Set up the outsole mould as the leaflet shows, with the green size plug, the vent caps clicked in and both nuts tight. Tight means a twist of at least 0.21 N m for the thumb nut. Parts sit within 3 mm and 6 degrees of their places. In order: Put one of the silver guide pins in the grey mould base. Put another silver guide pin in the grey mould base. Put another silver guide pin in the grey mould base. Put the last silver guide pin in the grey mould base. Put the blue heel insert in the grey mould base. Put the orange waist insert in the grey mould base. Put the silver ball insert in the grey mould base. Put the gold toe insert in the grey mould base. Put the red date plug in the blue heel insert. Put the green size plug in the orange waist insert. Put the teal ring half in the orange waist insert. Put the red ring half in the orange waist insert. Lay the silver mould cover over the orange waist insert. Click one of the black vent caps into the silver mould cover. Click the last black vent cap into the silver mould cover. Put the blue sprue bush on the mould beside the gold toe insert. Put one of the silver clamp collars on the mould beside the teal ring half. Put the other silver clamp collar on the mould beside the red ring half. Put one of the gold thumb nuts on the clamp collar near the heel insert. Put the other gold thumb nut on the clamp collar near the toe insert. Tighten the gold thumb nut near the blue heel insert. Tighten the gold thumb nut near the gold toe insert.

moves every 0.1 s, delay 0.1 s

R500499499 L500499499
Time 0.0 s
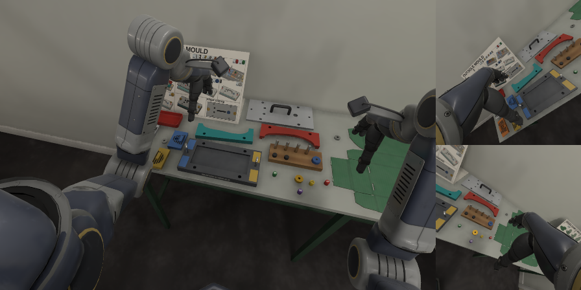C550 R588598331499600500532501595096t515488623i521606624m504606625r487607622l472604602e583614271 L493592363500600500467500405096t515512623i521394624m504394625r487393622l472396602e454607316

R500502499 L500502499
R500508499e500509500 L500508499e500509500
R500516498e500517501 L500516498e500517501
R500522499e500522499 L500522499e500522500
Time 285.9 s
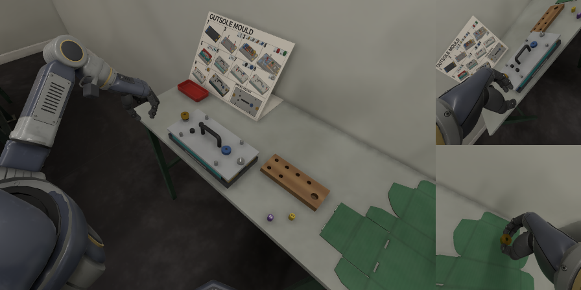C550 R654620305499600508578496562022t515528624i524565625m507565625r489542556l478542551e634549207 L449610371500600499410500456024t515473625i523434625m507434625r490460566l479461559e406593296

R450493511500481500500e500493506
R450493512501481500500e501495508
R450492513501481501500e502497510
R450492512500481501500e502496515
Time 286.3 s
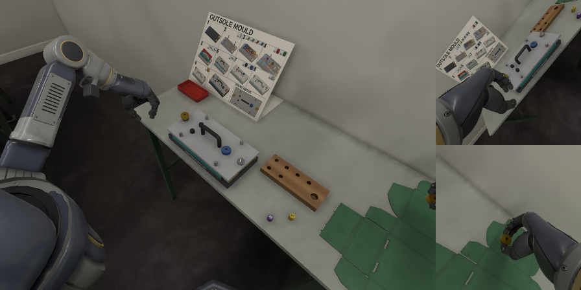C550 R632617310497600508557495582022t515528624i524565625m507565625r489542556l478542551e634547209 L449610371500600500410500456024t515473625i523434625m507434625r490460566l479461559e406593296

R449493512500481500500e503496517
R449493512500481500500e503495520
R450494512500481501500e502495524
R450494512500482501500
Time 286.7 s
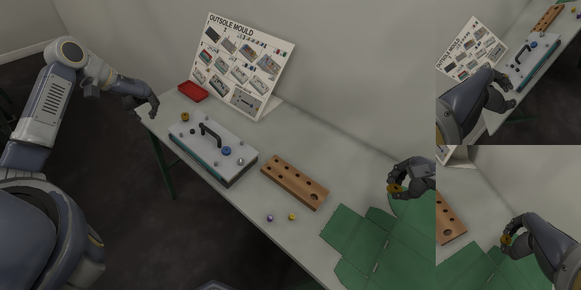C550 R609614315495600506531495595022t515528624i524565625m507565625r489542556l478542551e635545216 L449611371500600500410500456024t515473625i523434625m507434625r490460566l479461559e406594296

R450494512500482500500
R450495512500481500500e501500532
R450496512500481500500
R451496513500481500500e499516537
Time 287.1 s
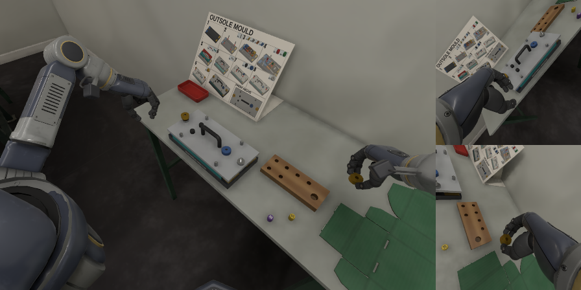C550 R587612320494600504503496600022t515528624i524565625m507565625r489542556l478542551e635544229 L449611371500600500410500456024t515473625i523434625m507434625r490460566l479461559e406593296

R451497512500481501500e497518537
R452498511501482501500t502509498m499495498r500501500e492509539
R454499511501483500500e490506539
R458501510500485501500e489507536
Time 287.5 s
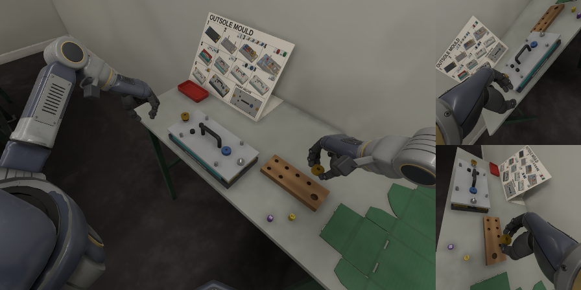C550 R565611325493600502474496596022t516528624i524565625m506565625r489542556l478542551e633549245 L449611370500600500410500456024t515473625i523434625m507434625r490460566l479461559e406594296

R468503507500488501500e490504527
R480505503501492500500e493505517
R491503501
R498500499
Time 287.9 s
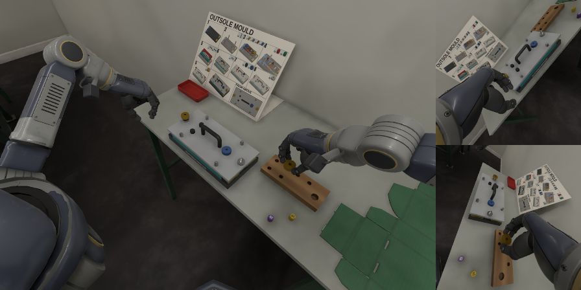C550 R551612328492600501457496590022t516528624i524565625m506565625r490543556l478542551e629551257 L449610370500600499410500456024t515473625i523434625m507434625r490460566l479461559e407593296

R501499498500500501500t500509498
hold
hold
hold
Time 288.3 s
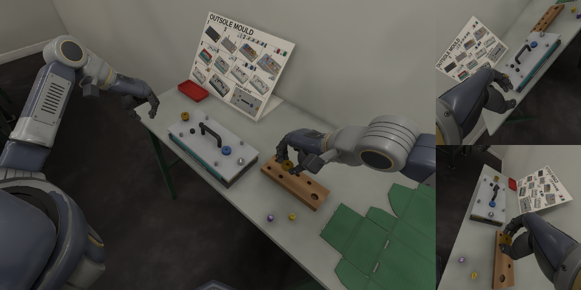C550 R550613329492600501456496590022t516528624i524565625m506565625r490543556l478542551e629551258 L449610370500600500410500456024t515473625i523434625m507434625r490460566l479461559e406593296

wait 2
R501500498
hold
Rt499509498
hold
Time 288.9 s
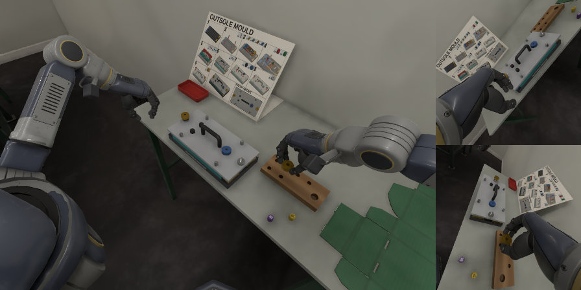C550 R550613329492600501456496590022t516528624i524565625m506565625r490543556l478542551e629551257 L449610370500600500410500456024t515473625i523434625m507434625r490460566l479461559e407593296

hold
B500502498
B501509493
B501519486
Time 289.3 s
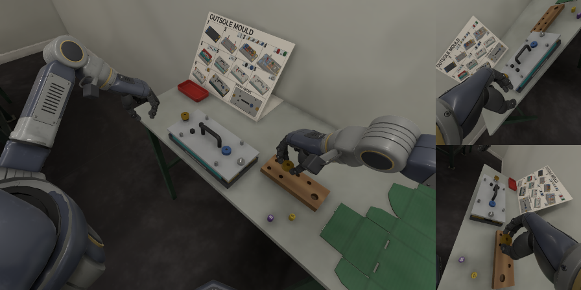C550 R550613329492600501456496590022t515528624i524565625m506565625r490543556l478542551e629551257 L449610370500600500410500456024t515473625i523434625m507434625r490460566l479461559e406593296

B502530478
B503539471
B504546466
B505552461
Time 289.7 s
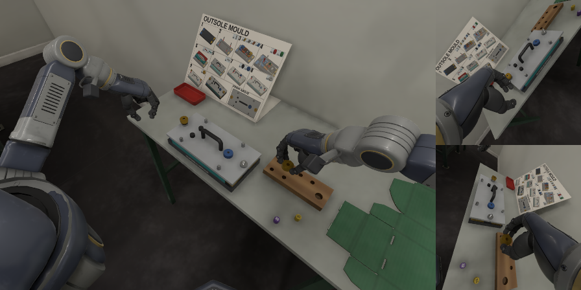C550 R550613329491600501456495590022t515528624i524565625m506565625r490543556l478542551e628551258 L449610371500600500410500456024t515473625i523434625m507434625r490460566l479461559e406593296

B506557457
B506560454
B506561453
B506561454
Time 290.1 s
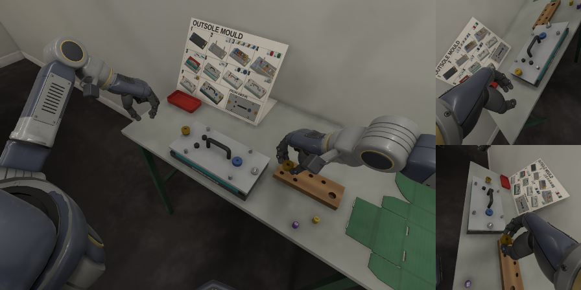C550 R550613329492600501456496590022t515528624i524565625m506565625r490543556l478542551e629551258 L449610371500600500410500456024t515473625i523434625m507434625r490460566l479461559e406593296

B506560455
B505557457
B505552461
B504545466
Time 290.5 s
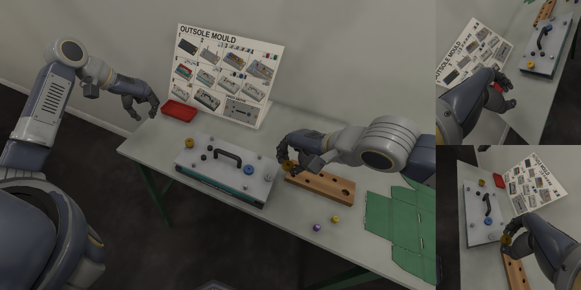C550 R551613329492600501456496590022t515528624i524565625m506565625r490543556l478542551e629551257 L449610370501600499410500456024t515473625i523434625m507434625r490460566l479461559e407593296

B503537472
B502529478
B501519485
B501509493
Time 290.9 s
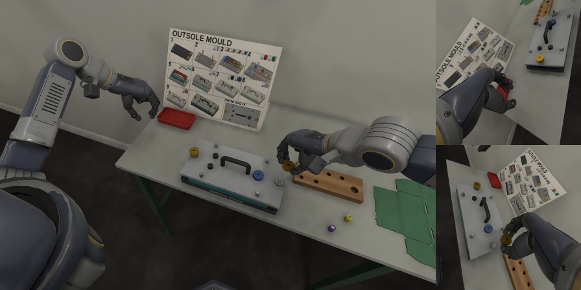C550 R551613328492600501456496590022t515528624i524565625m506565625r490543556l478542551e630551257 L450610370501600499410500456024t515473625i523434625m507434625r490460566l479461559e407593296

hold
hold
hold
hold
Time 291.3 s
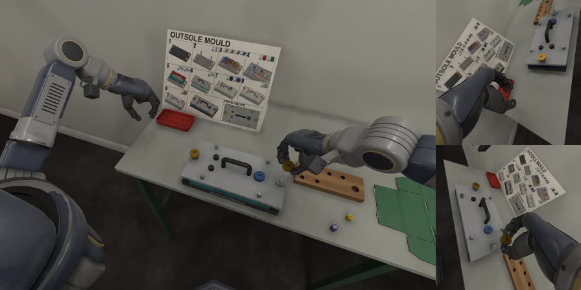C550 R551613328491600501456496590022t515528624i524565625m506565625r490543556l478542551e629551257 L449610370500600500410500456024t515473625i523434625m507434625r490460566l479461559e406593296

hold
hold
hold
hold
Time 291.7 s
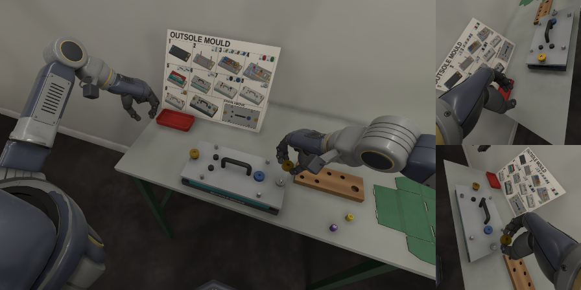C550 R550613329492600501456496590022t515528624i524565625m506565625r490543556l478542551e629551257 L449610370501600500410500456024t515473625i523434625m507434625r490460566l479461559e407593296

R501508499
R501516499
R501520499
R502521499
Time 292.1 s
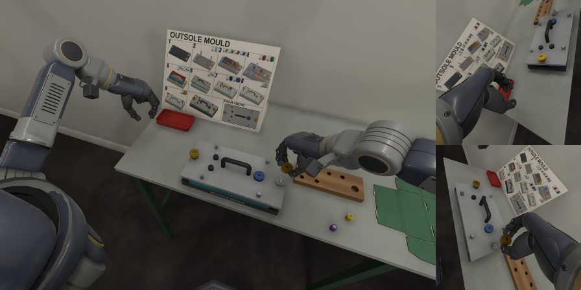C550 R551616329492600501456496590022t515528624i524564625m506565625r490543556l478542551e629554258 L449610370500600500410500456024t515473625i523434625m507434625r490460566l479461559e407593296

R502519498e500510501
R502515498
R501508499
hold
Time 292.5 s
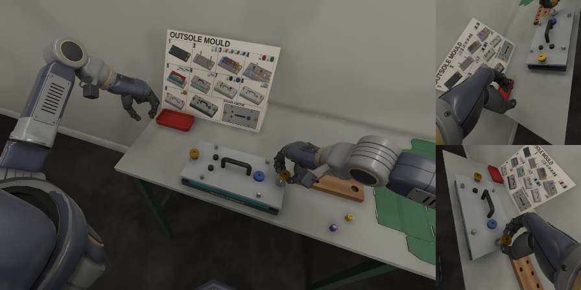C550 R551625329492600501456496590022t515528624i524564625m506565625r490543556l478542551e629559258 L449610370500600500410500456024t515473625i523434625m507434625r490460566l479461559e406593296

hold
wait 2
R498501498
R497503498
R498504499
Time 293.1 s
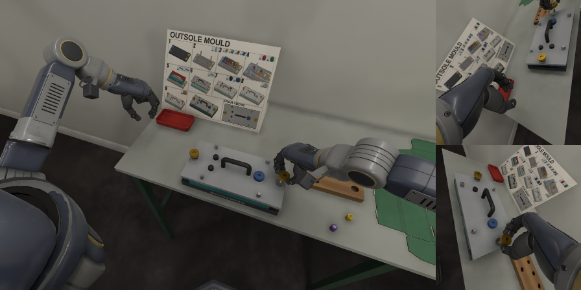C550 R551626329492600501456496590022t515528624i524564625m506565625r490543556l478542551e629559258 L449610370500600500410500456024t515473625i523434625m507434625r490460566l479461559e407593296

R499504499
R501502498
R502500498
R501500499
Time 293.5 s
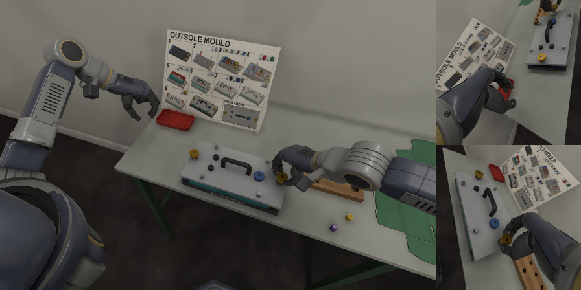C550 R550627329492600501456496590022t515528624i524565625m506565625r490543556l478542551e629561259 L449610370500600500410500456024t515473625i523434625m507434625r490460566l479461559e407593296

R500500500
R499500500
R498499499
R499499497
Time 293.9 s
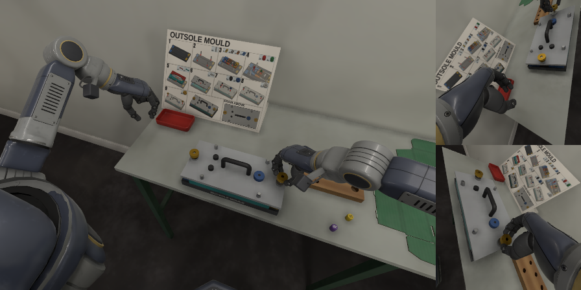C550 R550628329492600501456496590022t515528624i524565625m506565625r490543556l478542551e628561259 L449610370500600500410500456024t515473625i523434625m507434625r490460566l479461559e406593296

R500499496
R502500497
R502500499
R501501499
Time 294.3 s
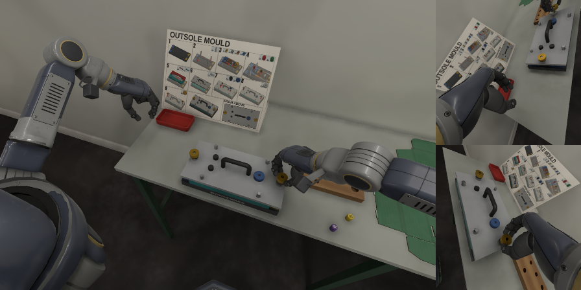C550 R550628328492600501456495590022t515528624i524565625m506566625r490543556l478542551e629561258 L449610370500600500410500456024t515473625i523434625m507434625r490460566l479461559e407593296

R500502499
hold
hold
R500499499t502508499i499495499m501495499
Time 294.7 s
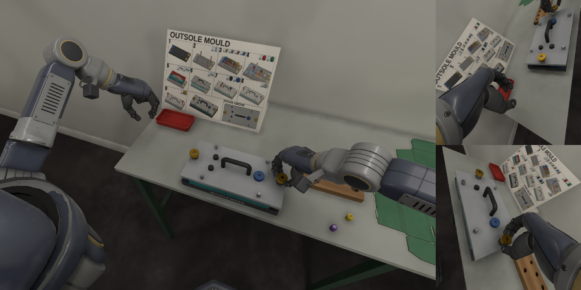C550 R550628329492600501456496590022t515528624i524565625m506566625r490543556l478542551e628562259 L449610370500600500410500456024t515473625i523434625m507434625r490460566l479461559e407593296

hold
hold
hold
R500503499
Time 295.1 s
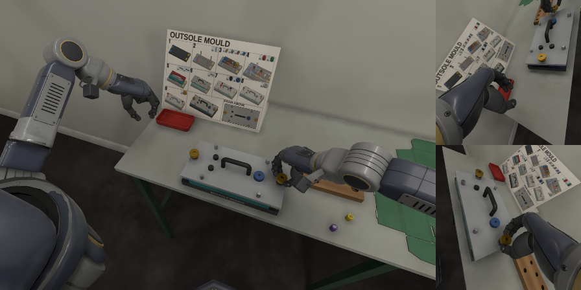C550 R550628329492600501456496590022t516528625i524564625m507565625r490543556l478542551e628562259 L449610370500600500410500456024t515473625i523434625m507434625r490460566l479461559e407593296

R499506499t500507498i499497499m500497499
Rt500502500i500499500m500499500
Rt500499500i500501500m500501500
Rt500498500i500503500m500502500
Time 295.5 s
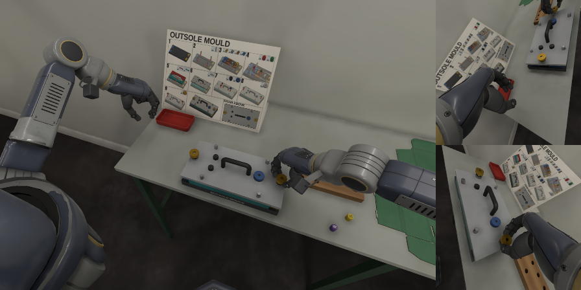C550 R550630329492600501456496590023t515527625i524565625m507566625r490543556l478542551e628563259 L449610370500600500410500456024t515473625i523434625m507434625r490460566l479461559e406593296

Rt500497500i500504500m500503500
Rt500496500i500505500m500504500
Rt500494500i500507500m500506500r500498503l501498502
Rr500497504l500499503
Rr500498506l501498506
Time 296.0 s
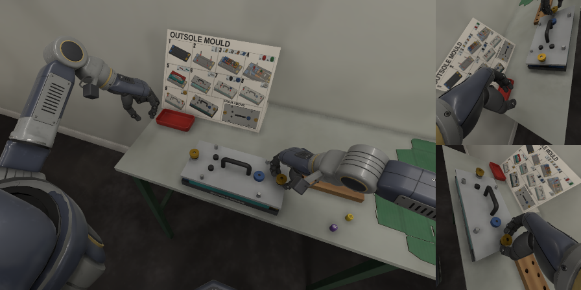C550 R550630329492600501456496590033t515522625i524570625m507571625r490542557l478541551e628563259 L449610370500600500410500456024t515473625i523434625m507434625r490460566l479461559e407593296

Rl500499504
hold
Rr500500502l500500502
Rr500500502
Rr500500502
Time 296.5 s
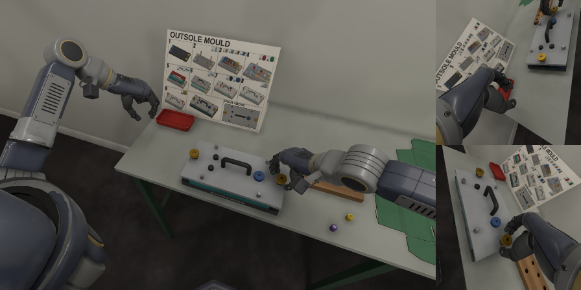C550 R550630329492600501456496590039t515519625i524574625m507574625r490540563l478539558e628563259 L449610370500600500410500456024t515473625i523434625m507434625r490460566l479461559e407593296

Rr500500502l501500501
R501500499500500499500l501500501 L501499498500499500500t500503499i500497500m500497500
R501501499499500497500 L505501496500494500500
R500502499499500495500 L510502494500489500500t500503500i500497500m500497500
R500502500499500495500e495495510 L514502492500485500500t500503500i500497500m500498500
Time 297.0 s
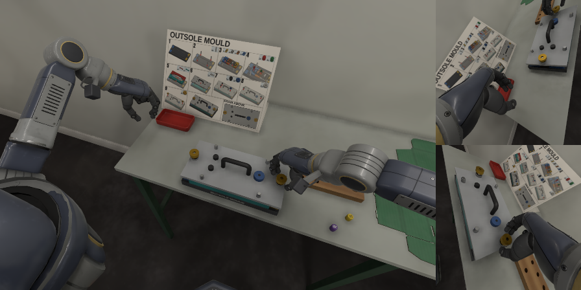C550 R550630329494600500456497590039t515519625i524574625m507574625r490540566l479539559e628563260 L450611370500600499412500453028t515475624i523432625m507432625r490460566l479461559e407594295

R500502500500498496500e496489509 L515501491500483500500t500503500i500497500m500497500
R500501499500488498500e497481506 L513501491500485500500e502507497
R501500498500478499500 L511501493500488500500e501505494
R501499499500473500500 L510500494501489500500t500502500i500498500m500498500
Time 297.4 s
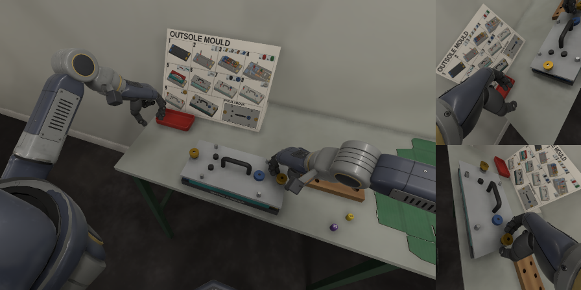C550 R550631329500600499449501586039t515519625i524574625m507574625r490540566l479539559e626557263 L456611367500600499425500434034t515478624i523429625m507428625r490460566l479461559e407598292

R501500500500471500500e503519496 L510500493500489500500m500499500
R500499500501469500500e502544494 L510500493500488500500
R500499498500468501500e495550500 L510500494500488500500t500501500i500499500m500499500
R501500498500463500500 L512500493500486500500
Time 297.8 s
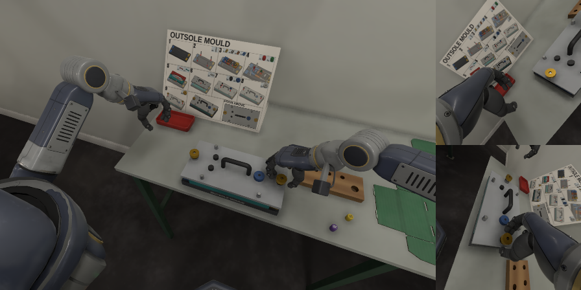C550 R551631329501600499418501557039t515519625i524574625m507574625r490540566l479539559e626565262 L460612365501600500438500422038t515479624i523427626m507427625r490460566l479461559e408601289

R500500499500457500500 L514501491500484501500t500502500i500499500m500498500
R499499499500453500500 L515502491500483501500i500499500
R499499499500452500500e473499535 L515502491500482500500i500498500
R500500499500452500500 L515502491500482500500t501501500m500499500
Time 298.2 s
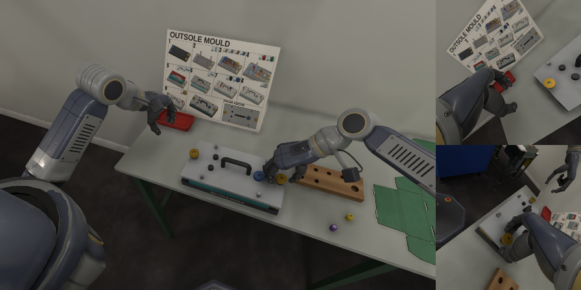C550 R551631329500600499400500498039t515519625i524574625m507574625r490540566l479539559e619576270 L466613362500600500458500409041t514481624i523426626m507425625r490460566l479461559e410603290

R501500499501453499500 L516502490500482500500
R500499499501453499500e463488535 L516502490500482500500
R501499499500453499500 L516502490500482500500
R501499499500467499500 L516503490500482500500
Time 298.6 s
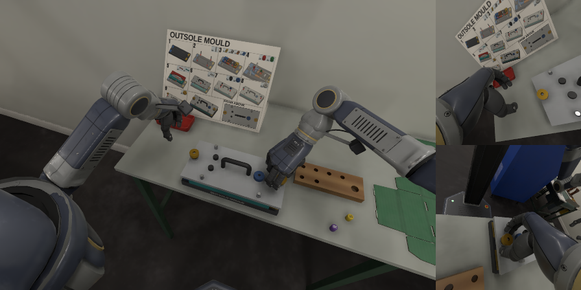C550 R551631329500600500426500432039t515519625i524574625m507574625r490540566l479539559e605573284 L473614358500600500485500401042t515482624i523424626m507424625r490460566l479461559e415605294

R501500499500486499500 L516504490500482500500e516499518
L516504490500482500500
L516506490500482501500
L516509490500482501500
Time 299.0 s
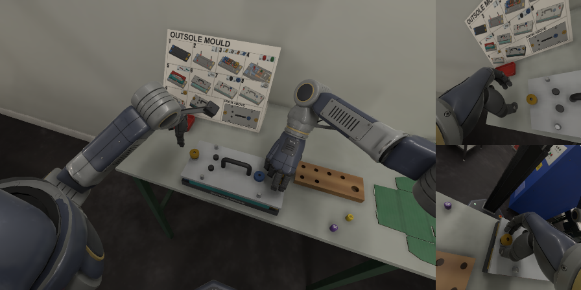C550 R551631329500600500450500413039t515519625i524574625m507574625r490540566l479539559e598571289 L480616354501600500512500401043t515482624i523424626m507424625r490460566l479461559e422606301

L515511491500482500500e522502514
L512513492500485500500e516501510
L508515495500490500500e509501504
L505511496500495500500e504501501
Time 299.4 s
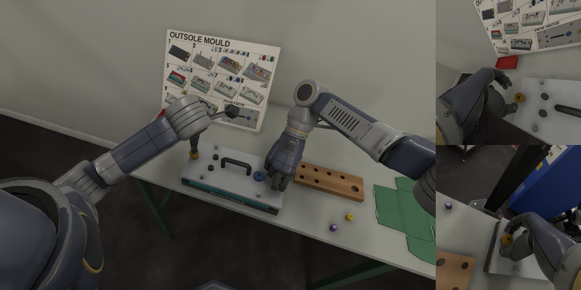C550 R551631329501600500450500414039t515519625i524574625m507574625r490540566l479539559e598571289 L486621351500600500538500407043t515482624i523424626m507424625r490460566l479461559e430607307

hold
hold
hold
hold
R500499499 L499505500i500501500
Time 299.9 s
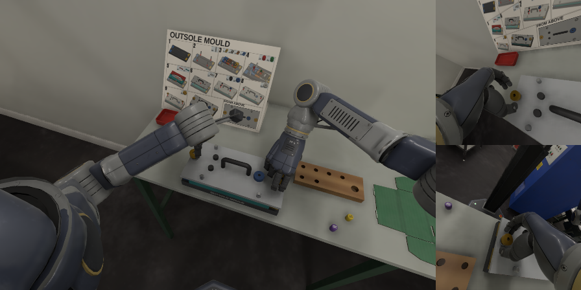C550 R551631329501600500450500414039t515519625i524574625m507574625r490540566l479539559e598571289 L487624350500600500542500409043t515482624i523424626m507424625r490460566l479461559e431607307

L498510501
L499511500
L500510499
L500511499
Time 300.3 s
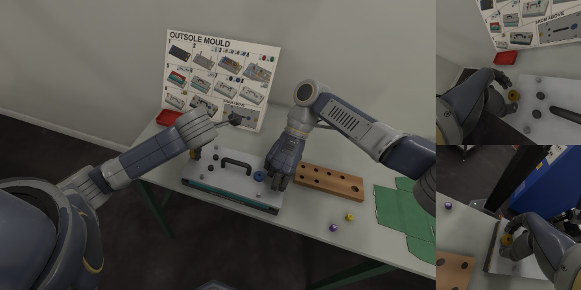C550 R551631329501600500450500414039t515519625i524574625m507574625r490540566l479539559e598571289 L487628351500600500542500409042t515482624i523425626m507424625r490460566l479461559e430609305

L500509499
L500505499
hold
hold
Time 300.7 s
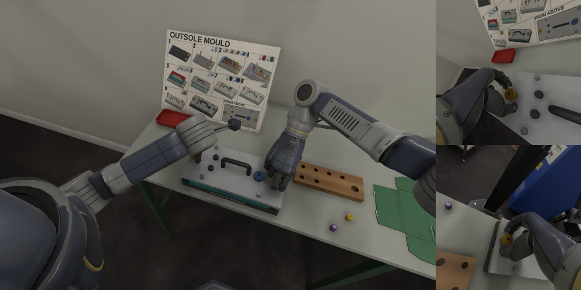C550 R551631329501600500450500414039t515519625i524574625m507574625r490540566l479539559e598571289 L487631351500600500542500409042t515482624i523425626m507424625r490460566l479461559e430611303

hold
Rt500509500i500492500m500491500 Lt500492500i500509500m500508500
Rt500504499i500499500m500498499 Lt500489500i500512500m500512500
Rt501514497i499495499m499494498r500500499l500500499 Lt500489500i500508500m500511500
Rt500504500i500496500m500495500r500500501l500500501 Lt500497500i500505500m500505500
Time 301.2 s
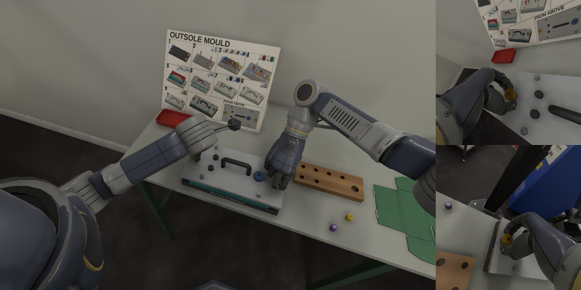C550 R551631329501600500450500414029t515525624i524570625m507569625r490540566l479539559e598571289 L487631351500600500542500409026t515475624i523434626m507433625r490460566l479461559e430611303

Rt500498501i500497501m500497501 Lt500496499i500504499m500501499
Rt500496501i500497501m500503501r500500501 Lt501484495i499510497m499506497r500499498l500500498
Rt500502500i500499500m500498500 Lt503473490i498514495m499512494r500500497
Rt501515496i499494498m500492497r500500498l500500498 Lt503471489i498515495m499512495r500500497l501500497
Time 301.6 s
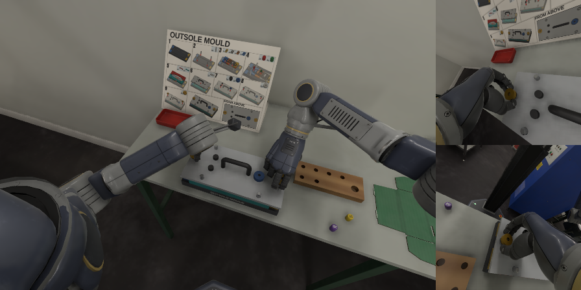C550 R551631329501600500450500414027t515525625i524566626m506568626r490540566l479539560e598571290 L487631351500600500542500409022t515473624i524436626m506436625r490460565l479461558e430611303

Rt502527491i499489496m499486495r500500497l501500497 Lt503470489i498517495m499513495r500500497
Rt502527490i498488496m499486494 Li497517494r500500497l501500498
R500499498500513500500t502524492r500500497l501501497 L500499499500512500500t503472489i497516494r500500497l500500498
R500499498501535500500t502524492r500500497e528506480 L500499499500535500500t503475491i497514495m500510496r500500497l500500498e467492483
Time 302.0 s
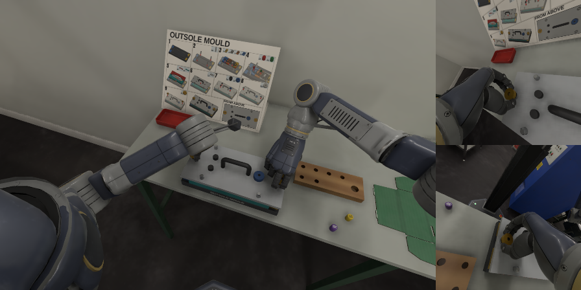C550 R551631329501600500447500415020t515529624i524564625m506566625r490540564l479539557e597571289 L487631351500600500540500408021t515472624i524437626m505437625r490460561l479461556e430611302

R499500499501550500500t502526491i499489497m500485495l500500498 L500499499500550500500t502478493i499512496m501508497l500500498
R500500499500554500500t502527489i499488496m500485494r500500497l500500498e540509463 L500499498500555500500t502480494i499511497m501507498r500499497l500499498e456482473
R500499499500554501500t502525491i499489497m500486495l500500498 L501499498500555500500t501482495i499511497m500506498l500499498
R500499499500552501500r500501497l500501498e532501461 L501500498499552499500t501484496i498510497
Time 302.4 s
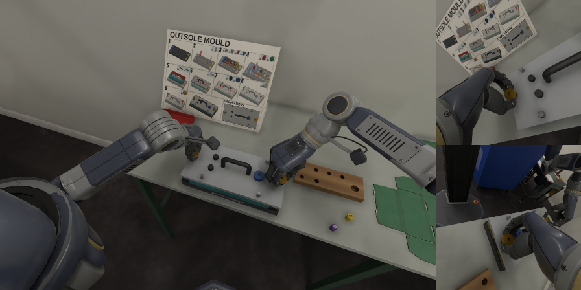C550 R551631329502600499404501472020t516530624i524564625m507566625r490540560l479540554e613574278 L486631351499600500468499405021t516472624i524436626m506436625r491460558l479460553e414605293

R500499499501549500500r500501497l500501498 L501500498499549499500t501486496i498509497m500505498r499499499l500499499
R500499500501543500500t502524492i498491497l500501498e519485476 L500500498500544499500l500499499
R501500500500539500500t502522492m499487495r500501498e513475486 L500499499500540499500i498510497m500506498r499499499
R501500500500537500500t501521493i498492497m499488495l500501499 L500499499500537499500t501482495i498512496m500508497r500498499
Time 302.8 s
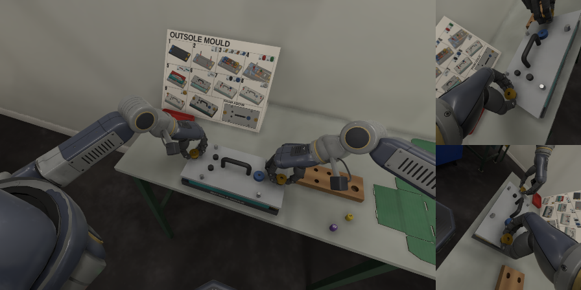C550 R550631329501600499409501541020t516529624i524564625m507566625r490541557l478541552e624571264 L486631351499600500414499449022t515472624i524435626m506436625r490459557l478459551e404595291

R501500500501533500500r500501499e504468498 L500499498500533499500t501480494i498514496m500509497
R501500499500530500500r500502499e500469504 L500499498499530500500t501479493m500509496
R501500499500529500500t501522492i498491497m499487495 L500499498499529500500
R501500499500531500500 L500500498500531500500t502480494
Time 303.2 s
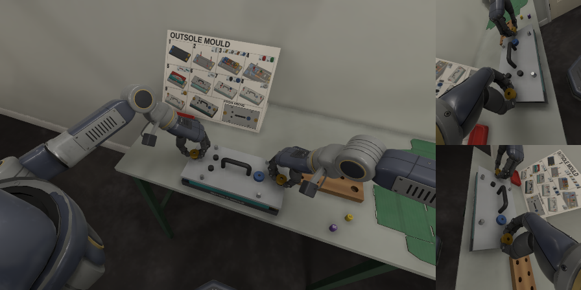C550 R550632329500600499438501579020t516529624i524564625m507566625r490543556l478542551e626559262 L487632351500600500400500495021t515472624i524435626m506436625r490457556l478458551e407592297

R501500499500535500500t500519494i498492498m499488496e495513509 L500499498500534501500e508497514
R501500500500537500500t501523492i498490497m499486494 L500499498500536501500t502484495i498512496m500508497
R501500500500542500500t501525491i498488497m499485494e484522522 L500500498499542501500t502482495i498513496e526485535
R502500500500550499500 L500500498500550501500t503483495i498512496
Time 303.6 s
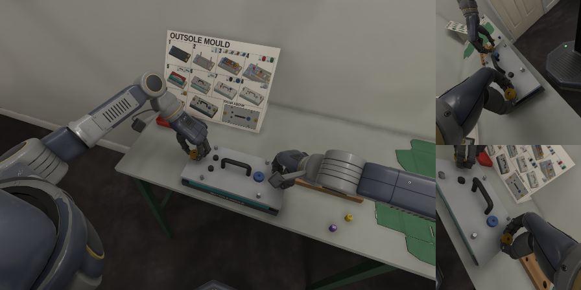C550 R550632329499600499487501599020t517530624i523564625m506566625r490543556l478542551e624563266 L487632351500600500411500546021t514472624i524436626m506436625r490457556l478458551e413589307

R502500500500554499500m500486494e465520539 L500500498500554501500t503482495e539480536
R502500500500555499500t500524491i499489496 L500500498500555501500e541475533
R502499498500541499500i499490497m500488495 L499499499500541501500t503484496i498510497m500507498e530475523
R501499498500519499500t499523492i499492497m500489495 L499499499500518501500t503481494i498511496m500507497
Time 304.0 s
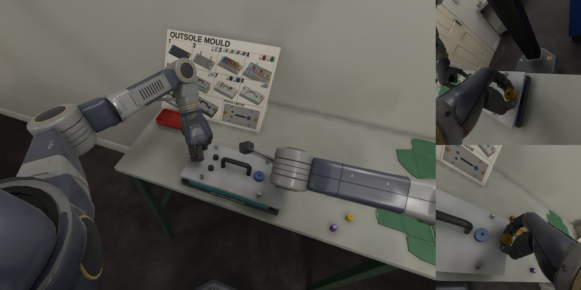C550 R550631329499600500560500580020t517529624i524563625m506565625r490543556l478542551e610571281 L487631351500600500470500595021t514473624i524436626m506436625r490457556l478458551e428579322

Rm500489496 Lt503483495i498511497m500506498
Rt499522493 Lt503482494i498512496m500507497
Rt499520493i498493498m500490496
Rt499510497i499496499m500495498 Lt501491498i499506499m500504499
Rt500499500i501500500m499500500 Lt500500501i501500500m500499500
Rt500498500i500501500m500501500 Lt500502500i500498500m500498500
